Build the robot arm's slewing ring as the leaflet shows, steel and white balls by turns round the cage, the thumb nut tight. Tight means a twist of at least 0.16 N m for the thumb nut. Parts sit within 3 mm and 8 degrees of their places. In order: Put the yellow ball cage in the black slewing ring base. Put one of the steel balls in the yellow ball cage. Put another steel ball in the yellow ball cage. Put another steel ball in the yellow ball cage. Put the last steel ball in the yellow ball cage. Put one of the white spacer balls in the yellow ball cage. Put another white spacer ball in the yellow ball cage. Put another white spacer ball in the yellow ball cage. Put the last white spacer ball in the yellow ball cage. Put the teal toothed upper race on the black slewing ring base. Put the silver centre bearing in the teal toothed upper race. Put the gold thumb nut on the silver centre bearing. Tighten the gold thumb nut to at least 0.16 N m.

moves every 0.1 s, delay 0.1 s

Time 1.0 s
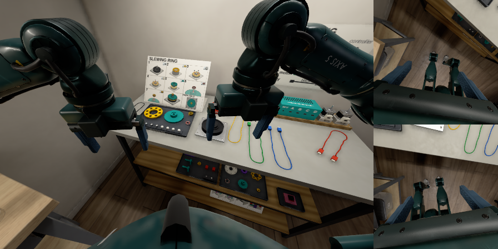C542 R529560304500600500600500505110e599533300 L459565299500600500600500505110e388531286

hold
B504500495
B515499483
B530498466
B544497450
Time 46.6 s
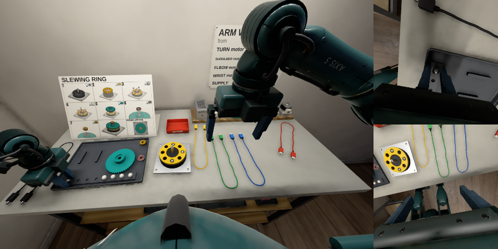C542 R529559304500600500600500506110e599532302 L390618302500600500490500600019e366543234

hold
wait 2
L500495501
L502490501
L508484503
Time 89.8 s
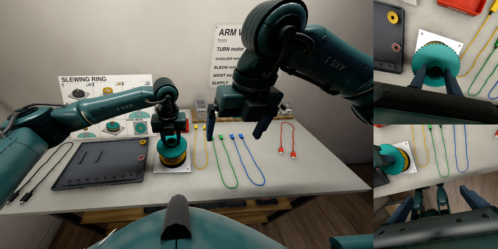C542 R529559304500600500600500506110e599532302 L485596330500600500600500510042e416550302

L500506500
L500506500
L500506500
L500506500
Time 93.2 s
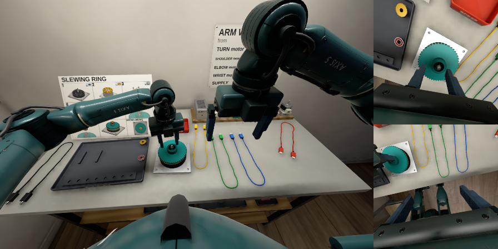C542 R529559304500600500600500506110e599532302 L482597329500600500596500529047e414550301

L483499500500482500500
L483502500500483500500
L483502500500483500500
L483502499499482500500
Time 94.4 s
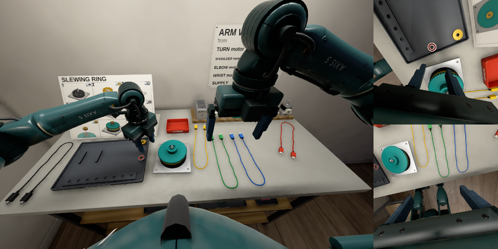C542 R529559304500600500600500506110e599532302 L460598328500600500543500590047e395552290

L486509499500482500500
L487510500500482500500
L489512500500483500500
L491514500500483500500
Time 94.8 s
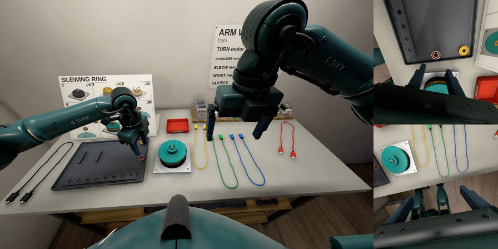C542 R529559304500600500600500506110e599532302 L455602328500600500521500598047e392554287

L493515500500483500500
L495515500500484500500
L497514501500487500500
L498513500500490500500
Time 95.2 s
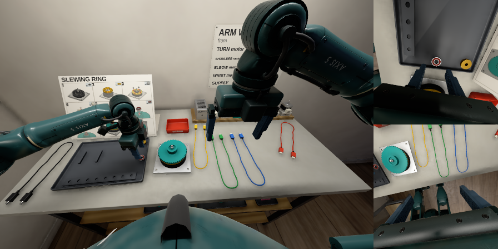C542 R529559304500600500600500506110e599532302 L452608328500600500497500600047e391556285

L498511500500494501500
L498509500
L500507500500500500500
L500506500
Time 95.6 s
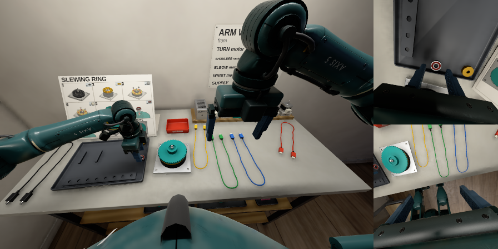C542 R529559304500600500600500506110e599532302 L451613328499600500490500599047e391558284

L500504500
L500502500
hold
hold
L500502500500500500490
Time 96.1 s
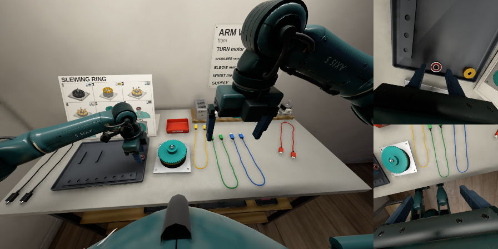C542 R529559304500600500600500506110e599532302 L451614328499600500490500599047e391559284

L499505500
L499508500
L499508500
L499507500
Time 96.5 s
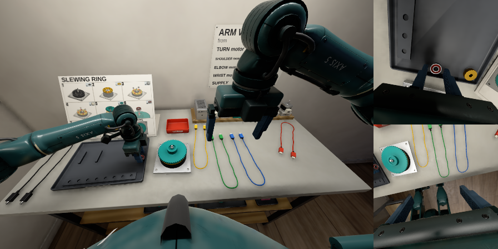C542 R529559304500600500600500506110e599532302 L451617328499600500490500599037e391560283

L499506500
hold
L500501500
hold
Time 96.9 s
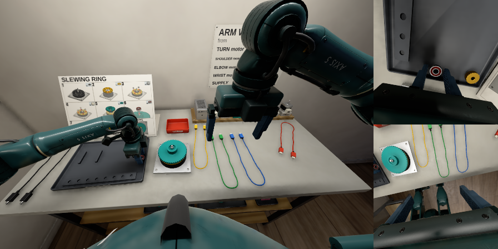C542 R529559304500600500600500506110e599532302 L451619328499600500490500599037e391561283

hold
L500500500500500500479
hold
hold
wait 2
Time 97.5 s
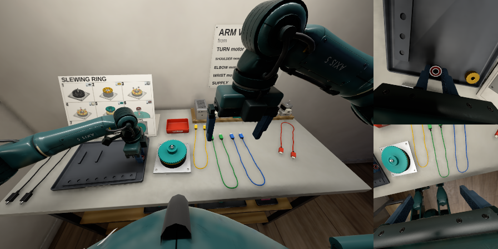C542 R529559304500600500600500506110e599532302 L451619328499600500490500599027e391561283

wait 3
L500496500
L500491500
L502482500
L505475499
L509469500
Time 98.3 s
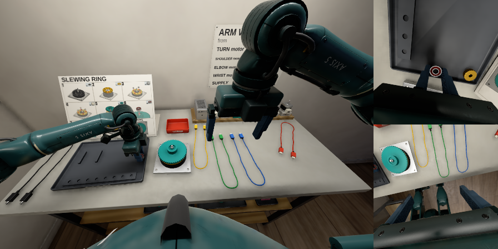C542 R529559304500600500600500506110e599532302 L451615328500600500490500599027e391559283

L514466500
L522470501
L529476501
L533482501
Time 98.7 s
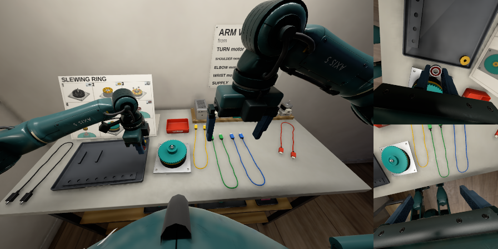C542 R529559304500600500600500506110e599532302 L457601328500600500490500599027e394555288

L535486502
L537492502
L537496502
L533501502
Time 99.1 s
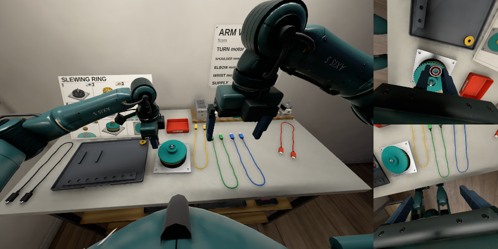C542 R529559304500600500600500506110e599532302 L474595329499600499490500599027e409553298

L529505502
L520505502
L512504501
hold
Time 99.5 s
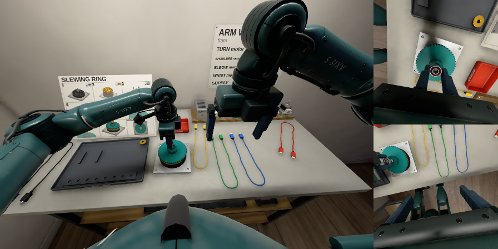C542 R529559304500600500600500506110e599532302 L484596330499600499490501600027e416553301

L502501500
hold
L500500500
hold
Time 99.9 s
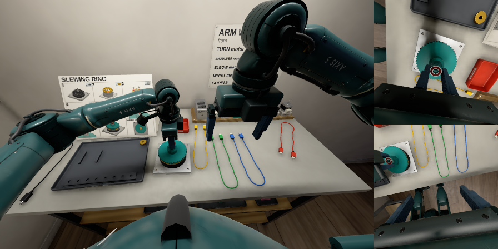C542 R529559304500600500600500506110e599532302 L486597330499600500490500599027e417554302

hold
hold
L499500500
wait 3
L500501500
L500502500
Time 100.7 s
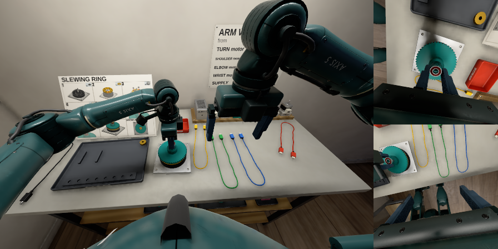C542 R529559304500600500600500506110e599532302 L485597330500600500490500599027e417554301

L500503501
L500503501
L500503501
L500503500
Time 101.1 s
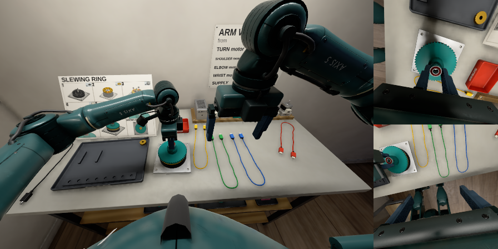C542 R529559304500600500600500506110e599532302 L485598330499600500490500599027e417554301

L500503500
L500503500
L500503500
L500503500
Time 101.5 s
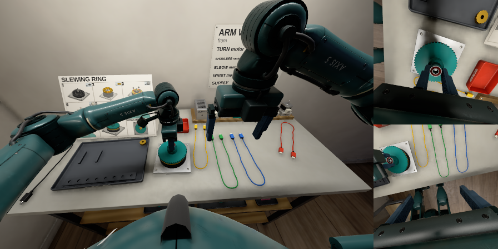C542 R529559304500600500600500506110e599532302 L485599330500600500490500599027e417555301

L500503500
L500503500
L500503500
L500503500
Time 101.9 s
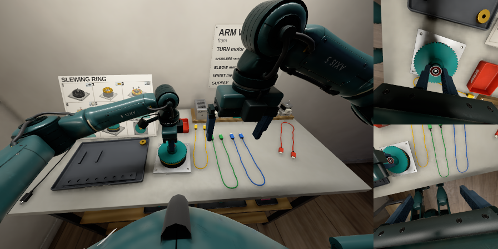C542 R529559304500600500600500506110e599532302 L485601330499600500490500599027e417555301

L500503500
L500504500
L500503500
hold
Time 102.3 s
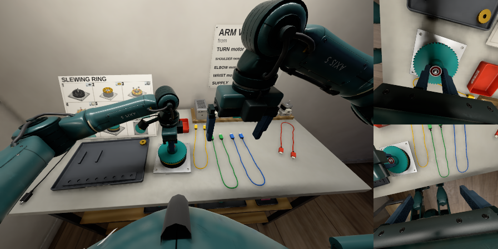C542 R529559304500600500600500506110e599532302 L485602330499600500490500599027e417556301

hold
hold
hold
hold
L500503500
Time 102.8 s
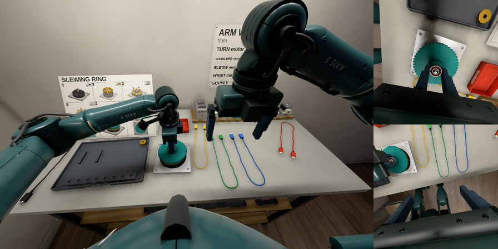C541 R530559305500600500600500506110e600531303 L486602331499600500490500600027e418556302

hold
hold
hold
hold
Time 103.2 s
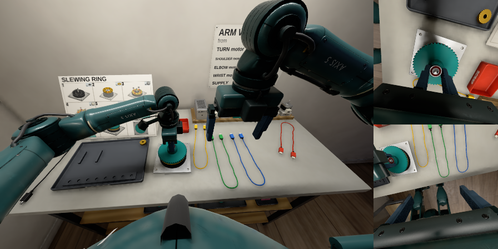C541 R530559305500600500600500506110e600531303 L486602331499600500490500600027e418556302

hold
hold
hold
L500500500
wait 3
L500500500500500500515
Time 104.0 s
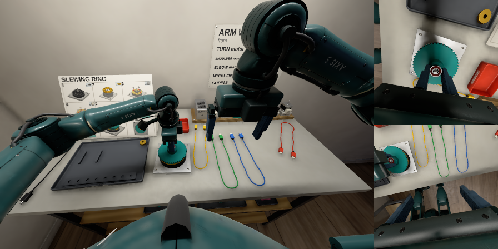C542 R529559304500600500600500506110e599532302 L485602330499600500490500599027e416556301

L500500500500500500509
hold
hold
hold
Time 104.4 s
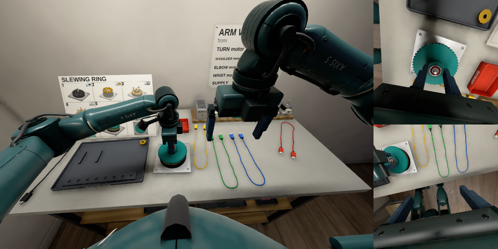C542 R529559304500600500600500506110e599532302 L485602330499600500490500599036e416556301

hold
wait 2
L501500501
hold
hold
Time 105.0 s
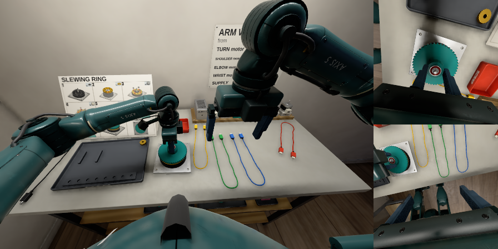C542 R529559304500600500600500506110e599532302 L485602330499600500490500599036e416556301

hold
L500497499
L499493500
L492487504
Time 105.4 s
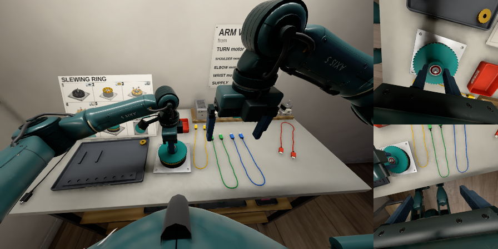C542 R529559304500600500600500506110e599532302 L485601330500600500490500600036e417555301

L483485508
L473491513
L465499518
L462503520
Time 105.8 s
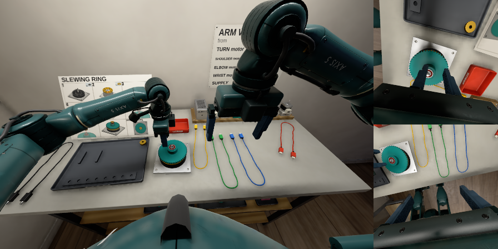C541 R530559305500600500600500506110e600531303 L478597335499600500490500600036e413553301

L462504519
L463506518
L464509518
L465515517
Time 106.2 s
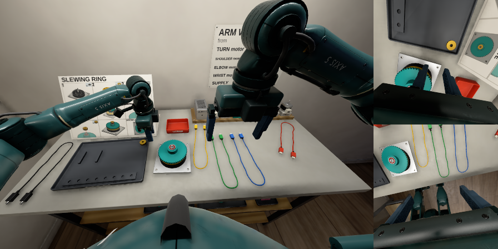C542 R529559304500600500600500506110e599532302 L460599342500600500490500599036e404552295

L468521514
L477525511
L487526507
L494522503
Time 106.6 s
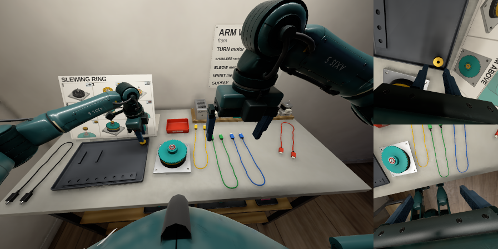C542 R529559304500600500600500506110e599532302 L449608348500600499490500599036e399555292

L498514501
L499506500
hold
hold
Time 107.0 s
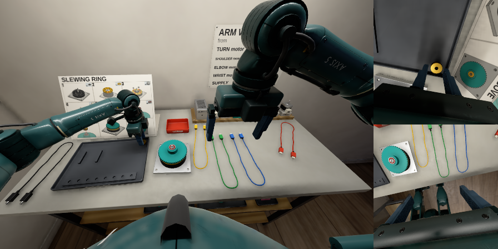C542 R529559304500600500600500506110e599532302 L447613348499600500490500599036e399557291

L500500500
L500501500
L500502500
L500504501
L500505501
L500505500
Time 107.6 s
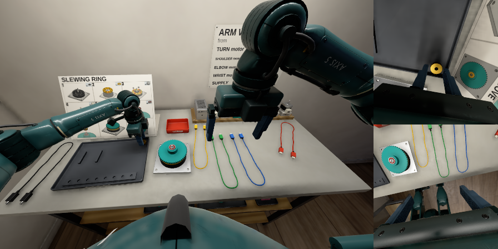C542 R529559304500600500600500506110e599532302 L447615349499600500490500599036e399558291

L500505500
L500504500
L500503500
hold
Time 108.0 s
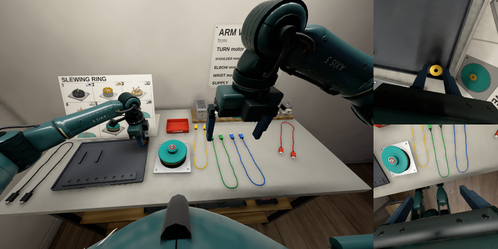C542 R529559304500600500600500506110e599532302 L447616349499600500490500599036e399559291

hold
L499502500500500500482
hold
hold
hold
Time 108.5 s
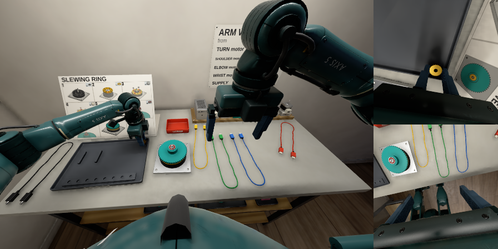C541 R530559305500600500600500506110e600531303 L448616350500600500490500600029e400558292

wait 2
L500497499
L499492499
L500488500
L500488500
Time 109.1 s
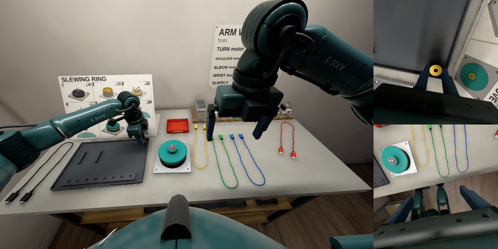C542 R529559304500600500600500506110e599532302 L447614348499600500490500599029e399558291

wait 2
L500500500
hold
L500499500
L500498500
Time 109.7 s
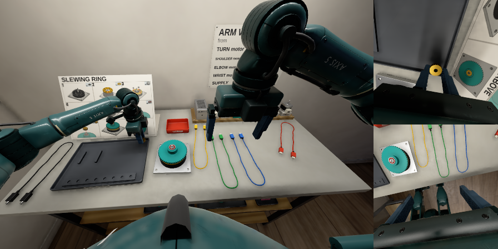C542 R529559304500600500600500506110e599532302 L447612348500600500490500599029e399557291

L501496500
L502493499
L503489498
L503486498500496500500
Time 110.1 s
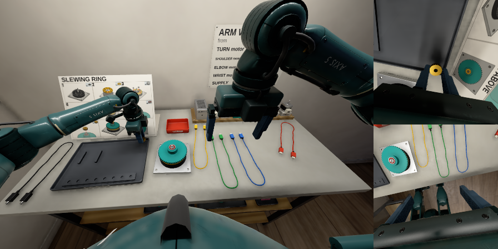C542 R529559304500600500600500506110e599532302 L448610348499600500490500599029e399556291

L504483498500491500500
L508480497500486500500
L511479495500484500500
L514481493500483500500
